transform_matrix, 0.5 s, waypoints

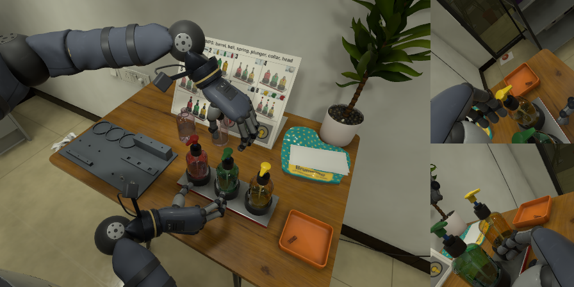R 425 -46 89, 94 -3 -35, -4 -100 0, 73, tips 15 3 124, 24 90 126, 7 91 125, -10 40 66, -21 39 60. L 499 -79 220, 0 0 -100, 14 99 0, 52, tips 15 -14 125, 21 -80 125, 4 -80 125, -13 -81 122, -27 -82 109. Base. Camera 136 -197 604, 64 27 -72, 37 -93 -1
right matrix: 0.350 -0.035 0.936 0.425 -0.012 -0.999 -0.033 -0.046 0.937 0.001 -0.350 0.089; gripper: 0.073; thumb: 0.015 0.003 0.124; index: 0.024 0.090 0.126; middle: 0.007 0.091 0.125; ring: -0.010 0.040 0.066; little: -0.021 0.039 0.060
left matrix: -0.990 0.139 -0.003 0.499 0.139 0.990 0.001 -0.079 0.003 0.001 -1.000 0.220; gripper: 0.052; thumb: 0.015 -0.014 0.125; index: 0.021 -0.080 0.125; middle: 0.004 -0.080 0.125; ring: -0.013 -0.081 0.122; little: -0.027 -0.082 0.109
base: 0.000 0.000 0.000

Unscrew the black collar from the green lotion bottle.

right matrix: 0.349 -0.051 0.936 0.442 -0.017 -0.999 -0.048 -0.072 0.937 0.001 -0.350 0.090; ring: -0.010 0.041 0.066; little: -0.021 0.040 0.059
left matrix: -0.990 0.140 -0.002 0.498 0.140 0.990 0.001 -0.079 0.002 0.001 -1.000 0.221; index: 0.021 -0.081 0.125; little: -0.027 -0.083 0.109
